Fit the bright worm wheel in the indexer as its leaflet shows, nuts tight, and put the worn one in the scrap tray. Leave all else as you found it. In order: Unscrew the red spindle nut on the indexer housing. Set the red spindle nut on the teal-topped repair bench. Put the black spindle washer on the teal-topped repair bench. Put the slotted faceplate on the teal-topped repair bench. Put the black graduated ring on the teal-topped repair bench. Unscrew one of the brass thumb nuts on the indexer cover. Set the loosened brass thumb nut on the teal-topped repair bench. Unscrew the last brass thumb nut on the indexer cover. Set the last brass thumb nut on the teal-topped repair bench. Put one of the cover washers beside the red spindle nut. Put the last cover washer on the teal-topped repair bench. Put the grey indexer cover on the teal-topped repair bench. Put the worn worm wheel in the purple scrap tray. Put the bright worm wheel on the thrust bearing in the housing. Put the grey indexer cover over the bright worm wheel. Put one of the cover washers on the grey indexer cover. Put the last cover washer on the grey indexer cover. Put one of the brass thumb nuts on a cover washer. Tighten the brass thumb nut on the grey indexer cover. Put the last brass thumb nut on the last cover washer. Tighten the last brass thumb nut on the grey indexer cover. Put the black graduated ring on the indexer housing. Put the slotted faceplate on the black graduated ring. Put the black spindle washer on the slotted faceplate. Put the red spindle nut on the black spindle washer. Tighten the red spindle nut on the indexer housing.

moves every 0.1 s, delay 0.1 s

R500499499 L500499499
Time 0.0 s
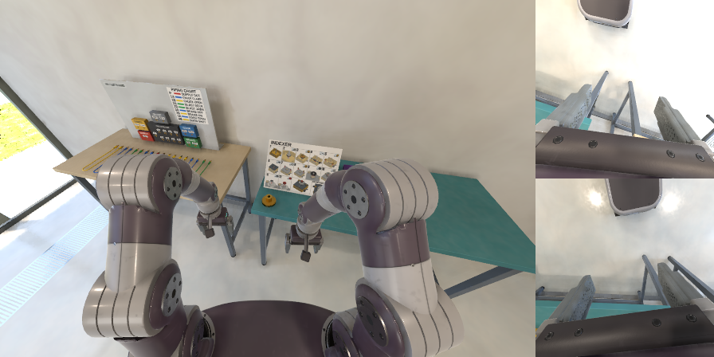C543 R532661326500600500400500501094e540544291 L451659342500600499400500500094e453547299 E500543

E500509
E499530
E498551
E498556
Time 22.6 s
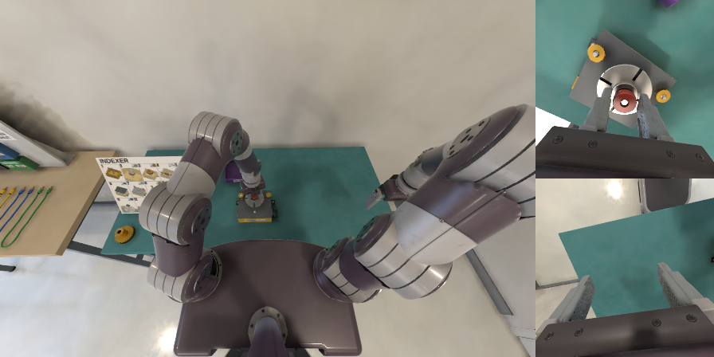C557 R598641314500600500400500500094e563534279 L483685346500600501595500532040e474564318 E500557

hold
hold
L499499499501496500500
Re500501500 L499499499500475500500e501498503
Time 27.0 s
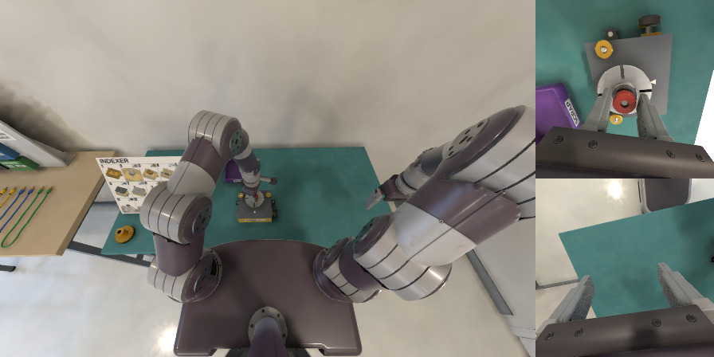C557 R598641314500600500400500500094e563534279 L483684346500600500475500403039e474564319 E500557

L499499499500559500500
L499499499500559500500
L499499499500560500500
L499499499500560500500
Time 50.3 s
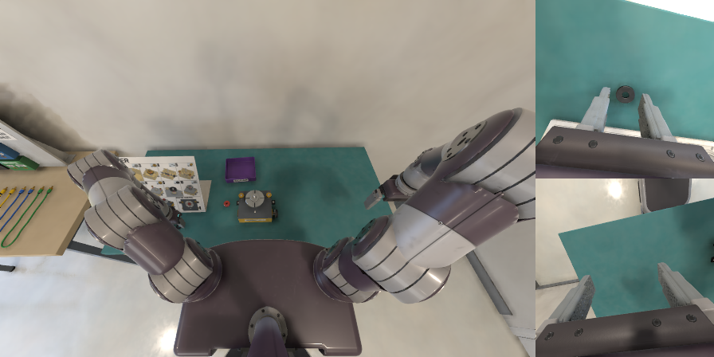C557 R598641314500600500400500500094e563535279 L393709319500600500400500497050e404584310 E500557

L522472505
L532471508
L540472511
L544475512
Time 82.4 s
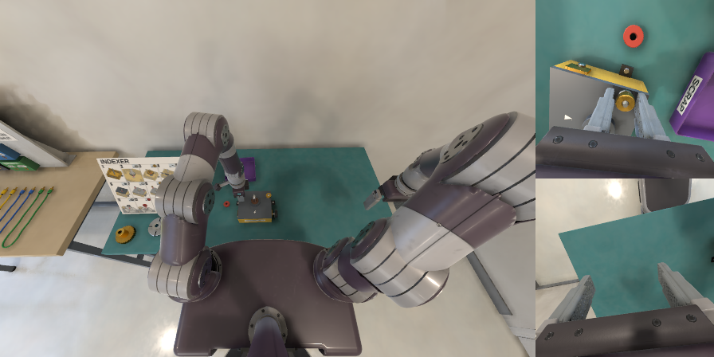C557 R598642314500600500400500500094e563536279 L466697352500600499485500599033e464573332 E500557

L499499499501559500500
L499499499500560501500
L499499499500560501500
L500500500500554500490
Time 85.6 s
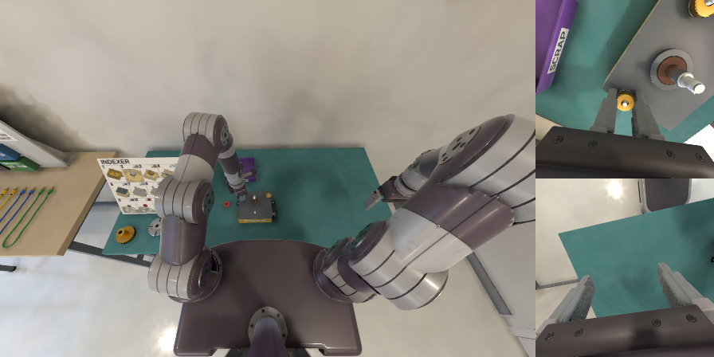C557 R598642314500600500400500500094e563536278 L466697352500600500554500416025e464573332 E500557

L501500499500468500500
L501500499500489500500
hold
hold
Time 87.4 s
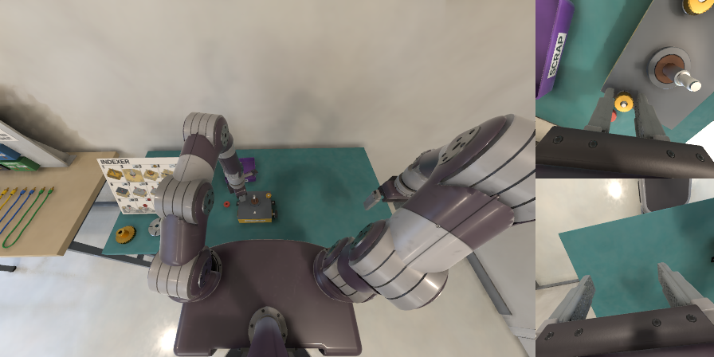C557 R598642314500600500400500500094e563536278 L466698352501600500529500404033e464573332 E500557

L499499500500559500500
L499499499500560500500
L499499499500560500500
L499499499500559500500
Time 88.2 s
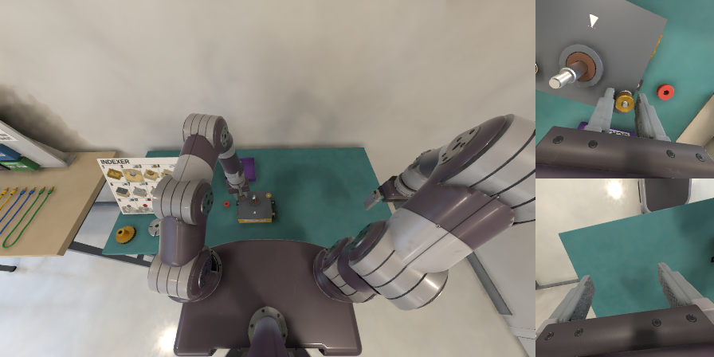C557 R598642314500600500400500500094e563536279 L466698352500600499400500492033e464574331 E500557

L499499499501559501500
L499499499500560501500
L499499499500560500500
L499499499500559500500
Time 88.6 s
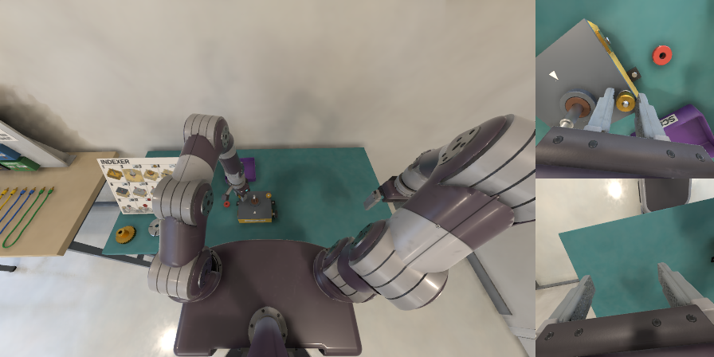C557 R598642314500600500400500500094e563536279 L466697352499600499432500573033e464574331 E500557

L499499499500560501500
L499499499500560501500
L499500499500559500500
L500500500500559500500
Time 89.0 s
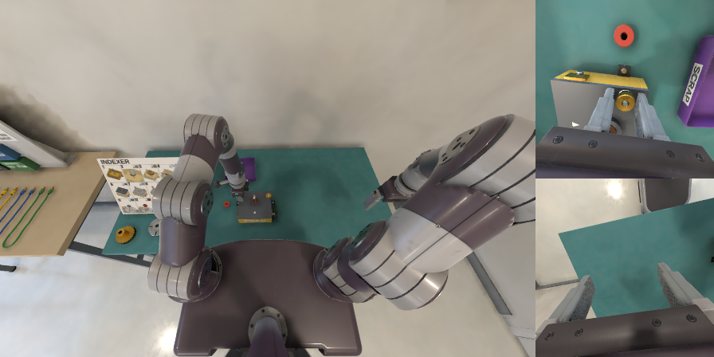C557 R598642314500600500400500500094e563536279 L466697352499600500514500599033e464574331 E500557

L500499500501560500500
L499499499501560500500
L499499499500556500489
L499499499500537500500
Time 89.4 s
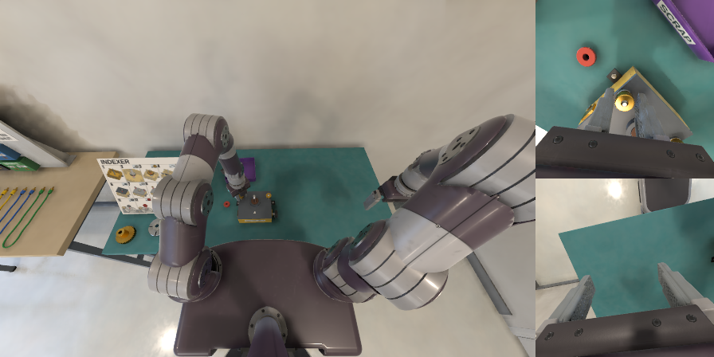C557 R598642314500600500400500500094e563536279 L466698352500600501586500551032e464574331 E500557

L500499500500514500500
hold
L500499500501497500500
L500499500501477500500
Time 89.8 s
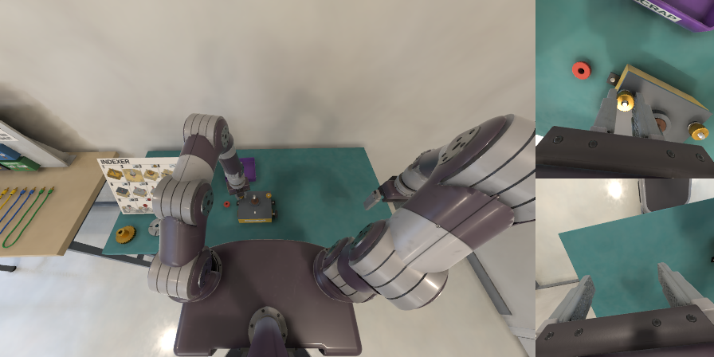C557 R598642314500600500400500500094e563536279 L466698352500600500595500531025e464574331 E500557

L500499500500454500500
L500499499500442499500
Re500501500 L499499499500440499500e500499503
L499499499500439500500
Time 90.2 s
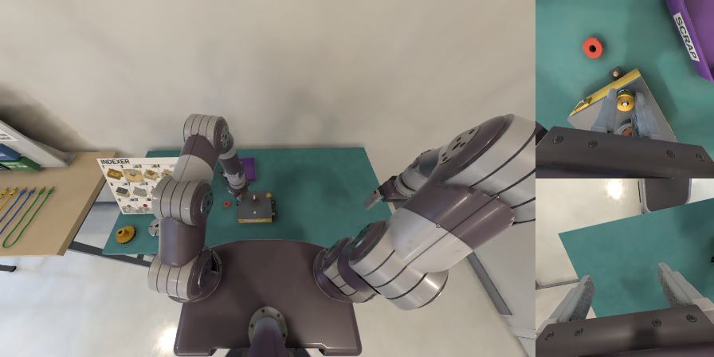C557 R598642314500600500400500500094e563536279 L466698352500600500556500583025e464574331 E500557

L499499499500440500500
L499499499500441500500
L499499499500440499500
L499499498500440499500
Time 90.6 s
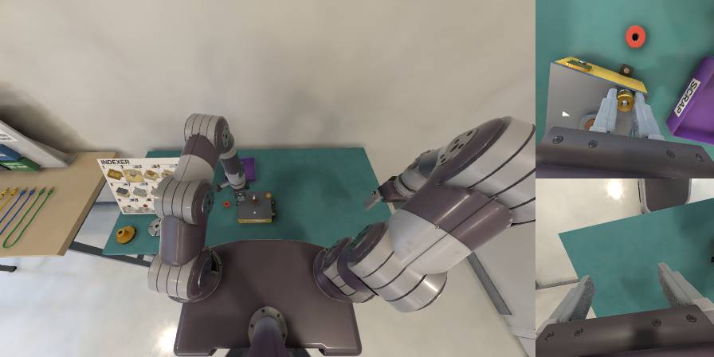C557 R598643314500600500400500500094e563537278 L466698352499600500470500595025e464574331 E500557

L499499498500440500500
L499499498500441500500
L500499498500441499500
L500499498500440499500
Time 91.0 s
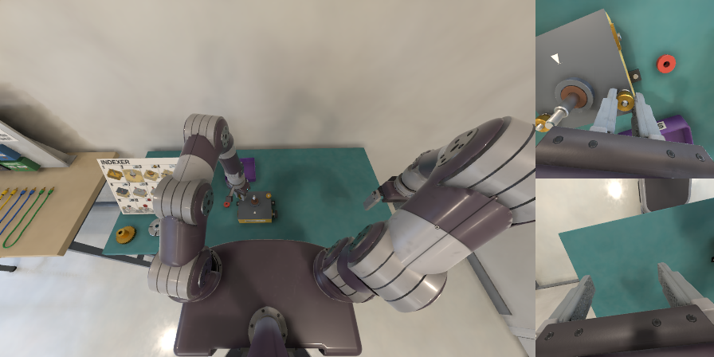C557 R598643314500600500400500500094e563537278 L466698352500600500407500536025e464574331 E500557

L500499498500440500500
L500499498499440500500
L500499498500440499500
L501499498500440499500
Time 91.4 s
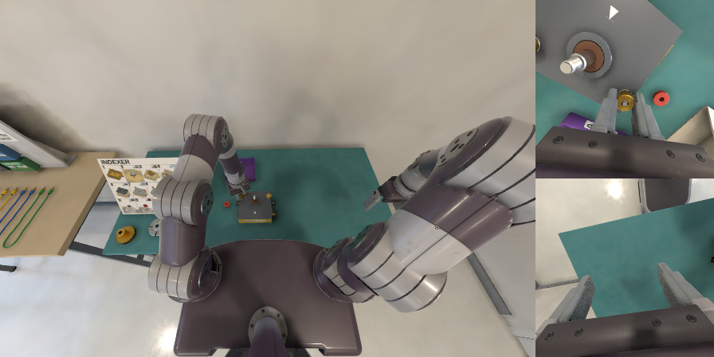C557 R598643314500600500400500500094e563537278 L466698352500600499414499449025e464574331 E500557

L501499498500440499500
L501499498500440499500
L501499498500441499500
L501499498500440499500
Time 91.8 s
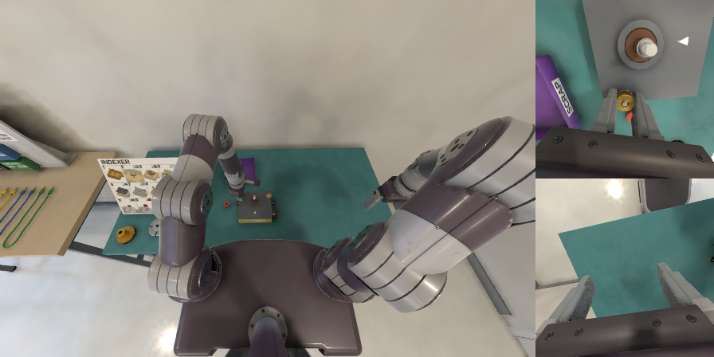C557 R598643314500600500400500500094e563537278 L466698352500600500486500401025e464574331 E500557

L501499499500440500500
L501499499500440500500
L501499499500443499500
L501499499501463499500
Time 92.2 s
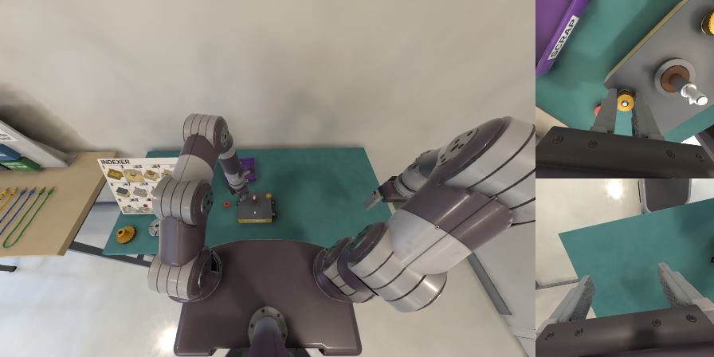C557 R598643314500600500400500500094e563537278 L466698352500600500568500427025e464574331 E500557

hold
L501499499500498500500
hold
hold
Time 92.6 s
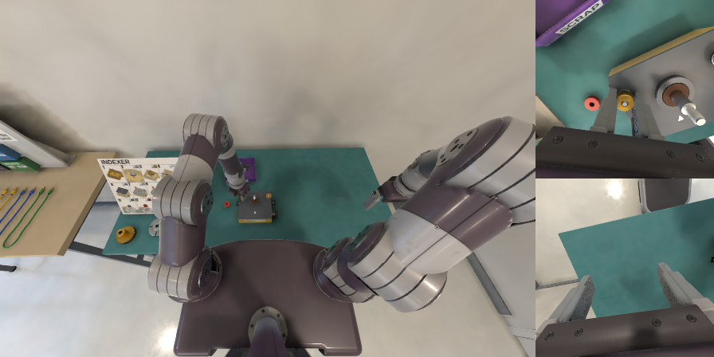C557 R598643314500600500400500500094e563537278 L466698352500600500583500445025e464574331 E500557

L500499499500500500500
hold
hold
hold
L500499499500500500500
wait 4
L500499499500500500508
hold
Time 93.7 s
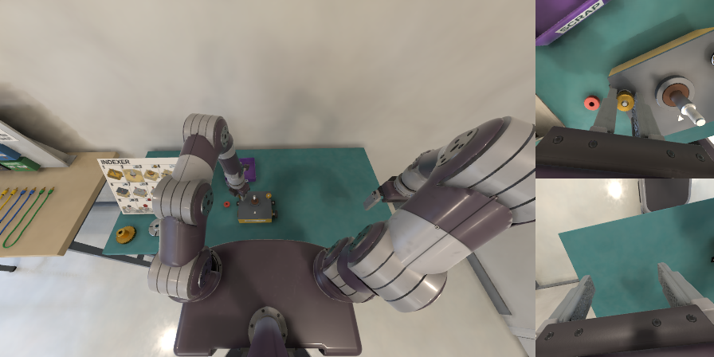C557 R598643314500600500400500500094e563537278 L466698352500600500583500445025e464574331 E500557

hold
hold
L499500499500514500500
L500500499500538500500
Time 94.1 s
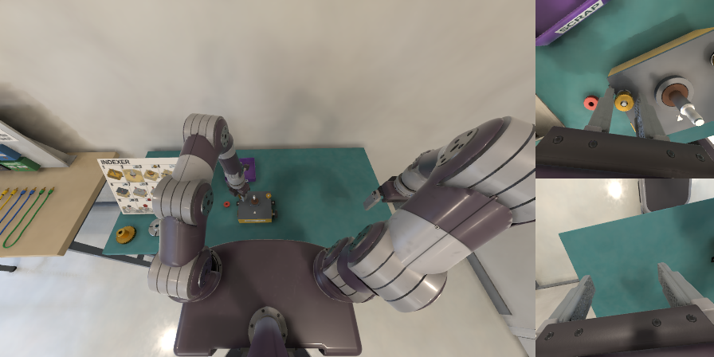C557 R598643314500600500400500500094e562537278 L466698352500600500583500445033e464574331 E500557

L500499499500554500500
L500499499500559500500
L499499499500560500500
L499499499500560500500
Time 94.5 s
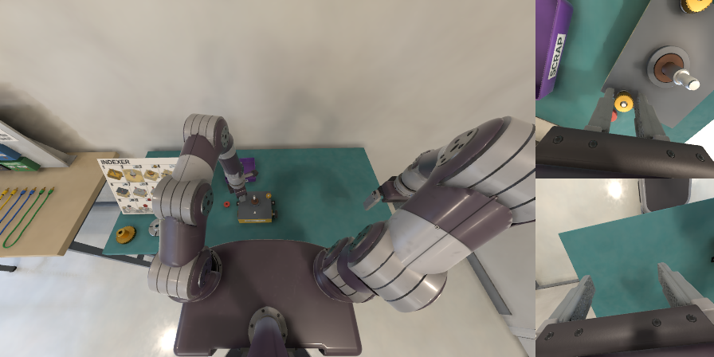C557 R598643314500600500400500500094e563537278 L466698352500600500538500408033e464574331 E500557

L499499499500559500500
L499499499500559500500
L499499499500560500500
L500500499500560500500
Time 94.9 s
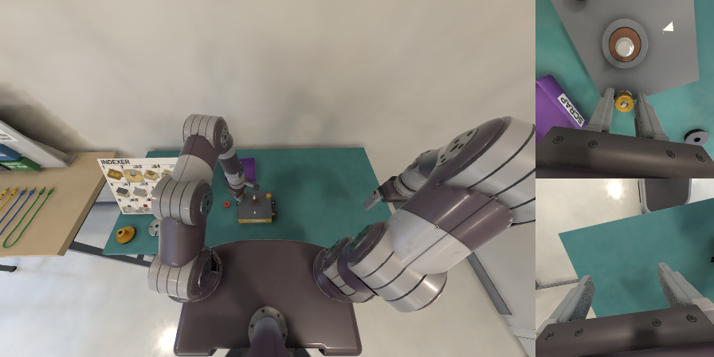C557 R598643314500600500400500500094e563537278 L466698352500600500442500418033e464574331 E500557

L500500499500559500500
L499499499500560500500
L499499499500560501500
L499499499500559501500
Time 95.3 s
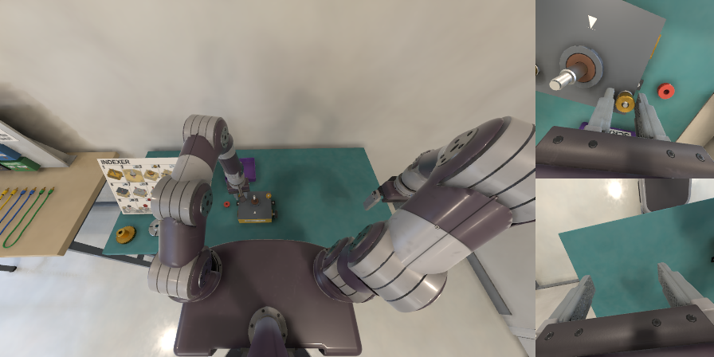C557 R598643314500600500400500500094e563537278 L466698352500600499400500494033e464574331 E500557

L499499499500559500500
L499499499500560500500
L499500499500560500500
L500500499500560500500
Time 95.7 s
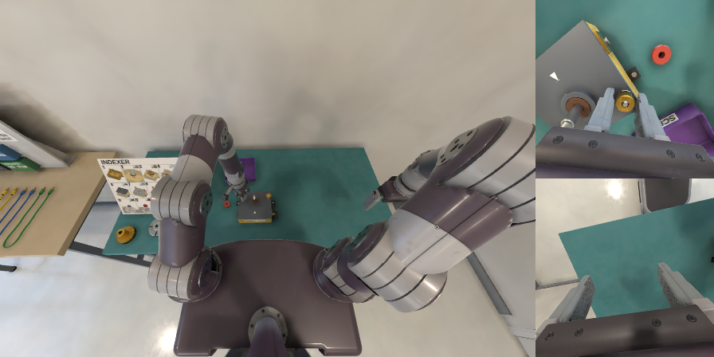C557 R598643314500600500400500500094e563537278 L466698352500600499433500574033e464574330 E500557

L500499499501559501500
L499499499501559501500
L499499499500559500500
L499499500500559500500
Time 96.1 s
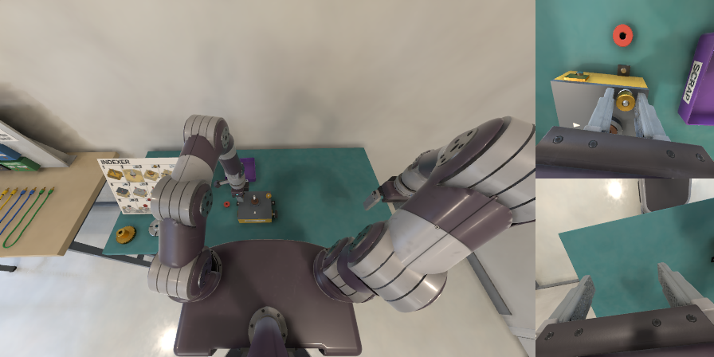C557 R598643314500600500400500500094e563537278 L466698352499600500516500599033e464574330 E500557

L499500500500560500500
L500500499500560500500
L500499499500546500467
L499499499501522500500
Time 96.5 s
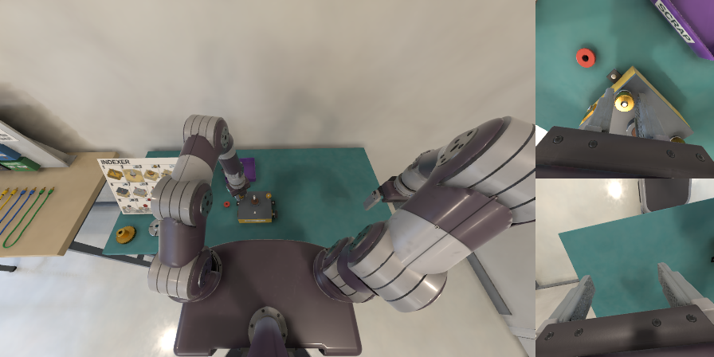C557 R598643314500600500400500500094e563537278 L466698352500600500587500549033e464574330 E500557

hold
hold
L500499499500486500500
L500499499500463500500
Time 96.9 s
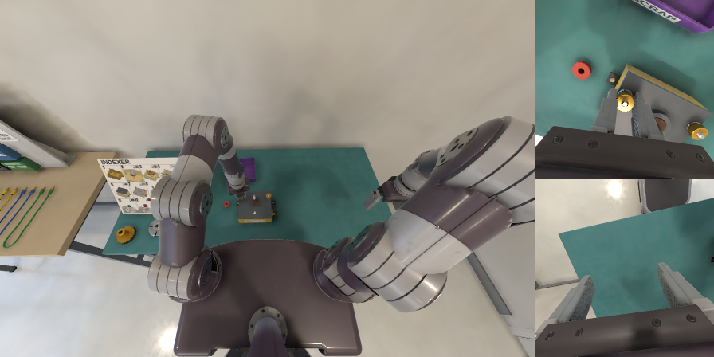C557 R598643314500600500400500500094e563537279 L466698352500600501595500531025e464574331 E500557

L500499499500446500500
L500499499500441500500
L499498499500440499500
L499498499500441499500
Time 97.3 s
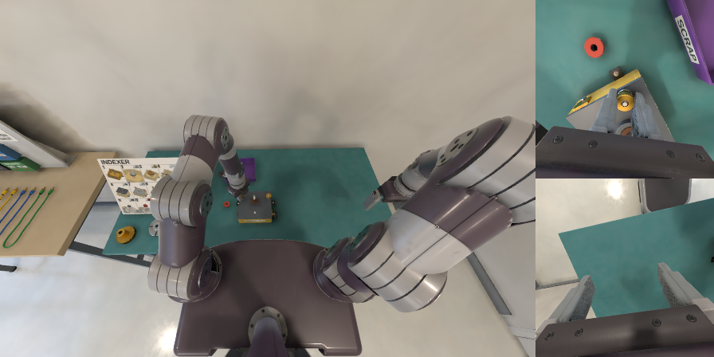C557 R598643314500600500400500500094e563537278 L466698352499600500553500585025e464574330 E500557

L499498499500441500500
L499498499500440500500
L499498498500440499500
L500498498500440499500
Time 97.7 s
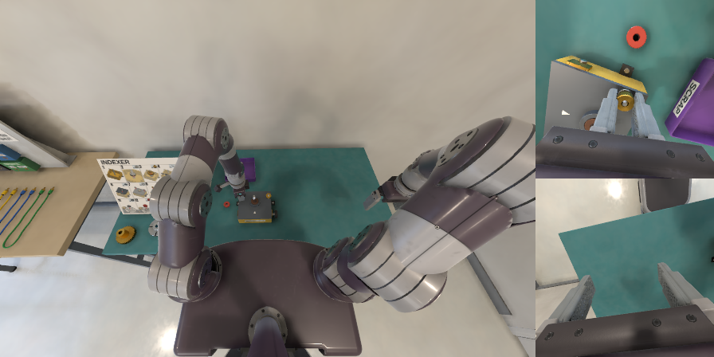C557 R598643314500600500400500500094e562537278 L466698352499600500467500594025e464574330 E500557

L500498498500441500500
L500498498500441500500
L500498498500440500500
Re500501501 L500498498500440499500e500498503
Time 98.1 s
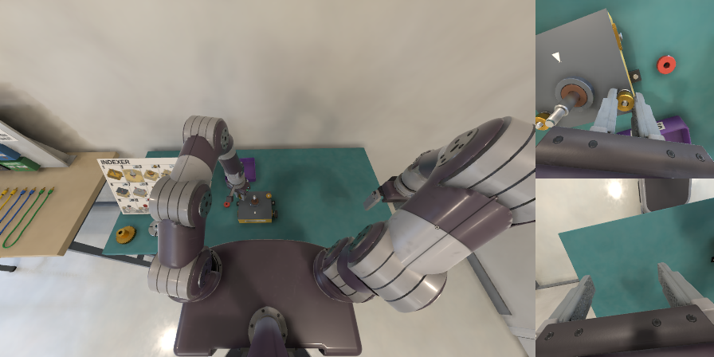C557 R598643314500600500400500500094e563537278 L466698352500600500406500533025e464574329 E500557

L500497498500440499500
L500497498500441499500
L500497498500441499500
L501497498500440499500
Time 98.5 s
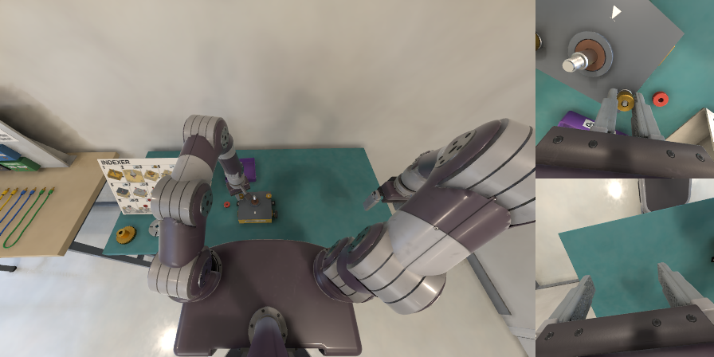C557 R598643314500600500400500500094e563537278 L466698352500600500415500447025e464574330 E500557

L501497498500440499500
L501497498500440499500
L501497498500440499500
L501497499500441499500
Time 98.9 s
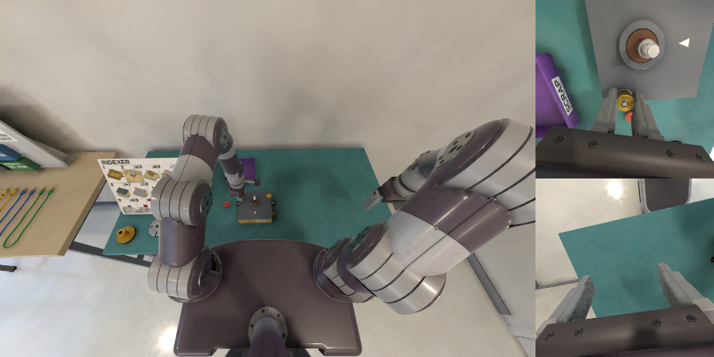C557 R598643314500600500400500500094e563537278 L466698352500600500488500401025e464574330 E500557

L501499499500441500500
L500499499500441500500
L500499499500454500500
L500499499500477500500
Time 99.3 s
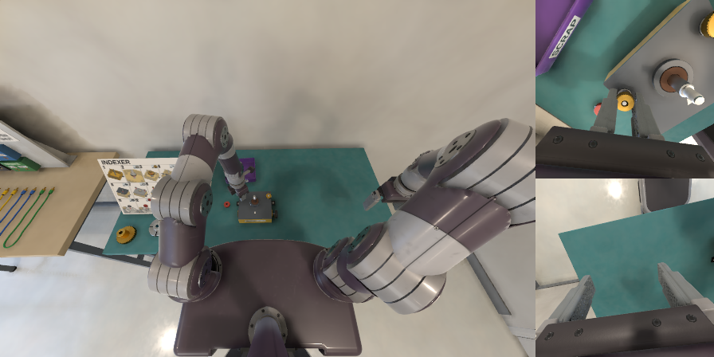C557 R598643314500600500400500500094e563538278 L466697352500600500562500421024e464574331 E500557

hold
hold
hold
L500496499
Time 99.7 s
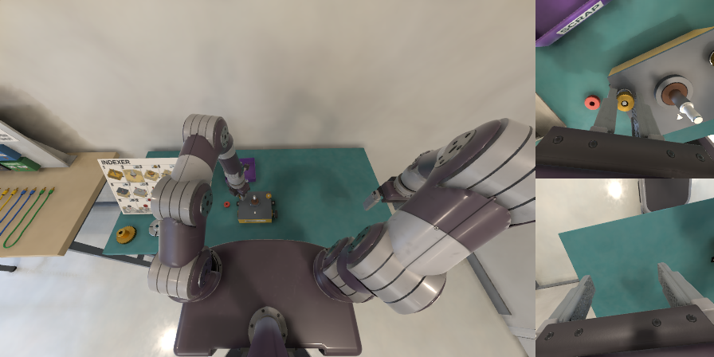C557 R598643314500600500400500500094e563538278 L466697352500600500583500444024e464574330 E500557

L500492499
L500487499
L499484500501504499500
L492483504500523500500
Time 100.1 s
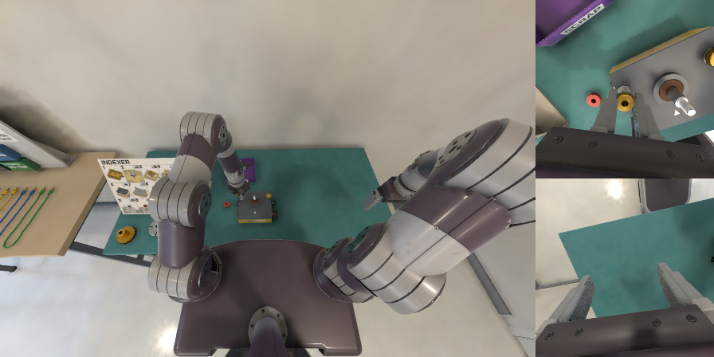C557 R598643314500600500400500500094e563538278 L466694352500600500582500443024e464571329 E500557

L483485508500544500500
L476492511500554500500
L472499513500556501500
L472507514500556501500
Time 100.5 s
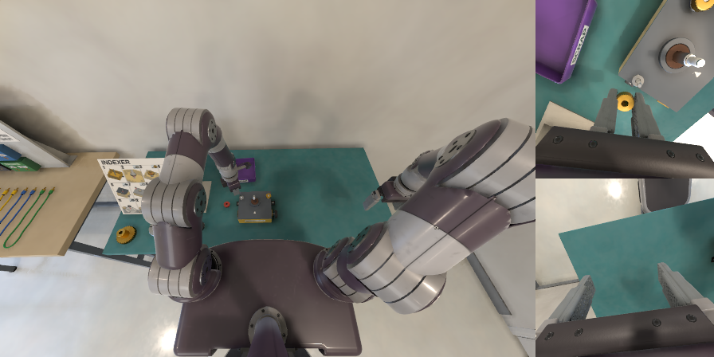C557 R598643314500600500400500500094e562538279 L459689356501600500532500405024e458567328 E500557

L474514512500556501500
L478521510501556500500
L482525508501556500500
L487528505501556501500
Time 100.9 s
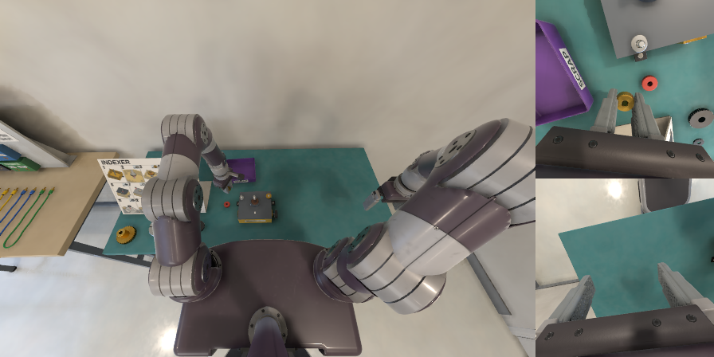C557 R598643314500600500400500500094e563537278 L449696361501600499451500413024e451574332 E500557

L492530503501556501500
L496526501500556501500
L498521500500552501500
L499516499501532500500
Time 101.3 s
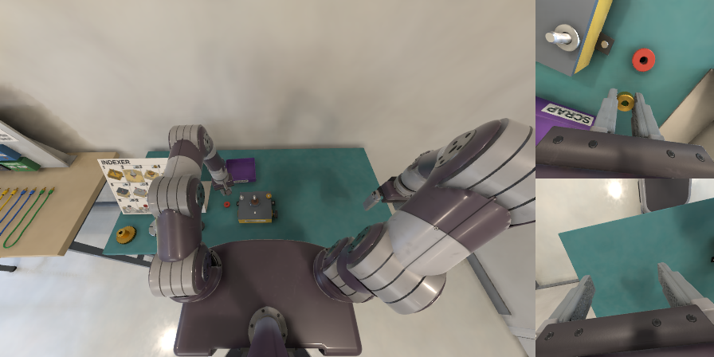C557 R598643314500600500400500500094e563537278 L446707363500600499405500468024e448586336 E500557

L500513498501512500500
L500510498
L500508500
L500505499
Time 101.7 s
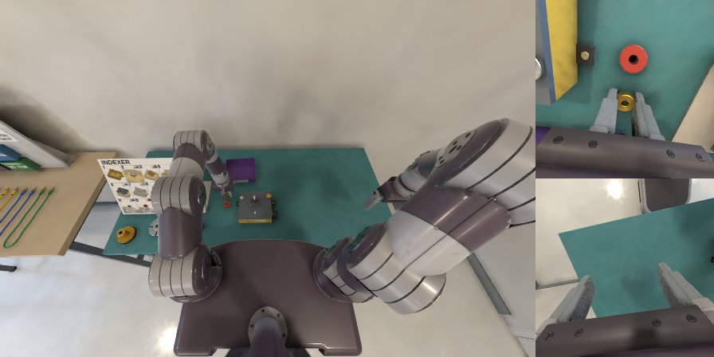C557 R598643314500600500400500500094e563537278 L445714363500600499400500497024e448591338 E500557

L500503499
hold
hold
hold
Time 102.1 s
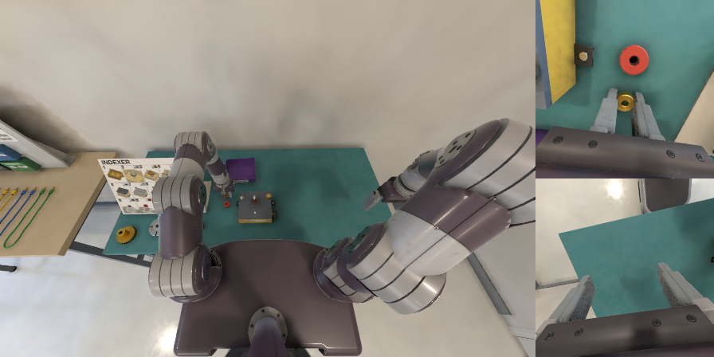C557 R598643314500600500400500500094e563538279 L445715363500600500400500497024e448593338 E500557

L500499500
hold
hold
hold
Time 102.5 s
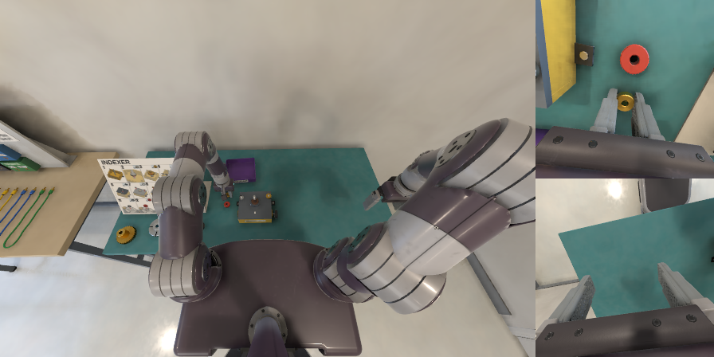C557 R598643314500600500400500500094e563538278 L445715363500600499400500497024e448593338 E500557

L499500499500500500516
hold
hold
hold
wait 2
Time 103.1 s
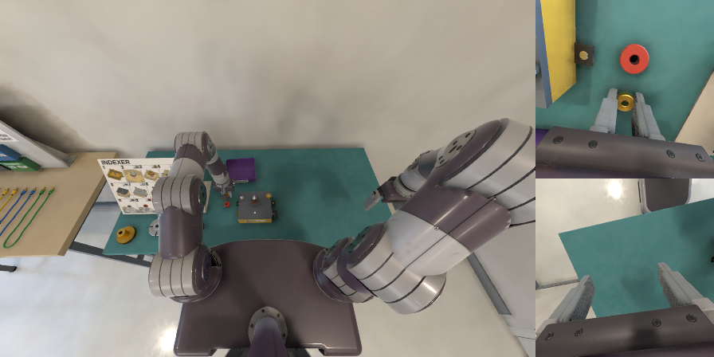C557 R598643314500600500400500500094e563537278 L445715363500600499400500497039e448593338 E500557

L500499499
L500497499
L500494499
L500489499
L500484499500501500500
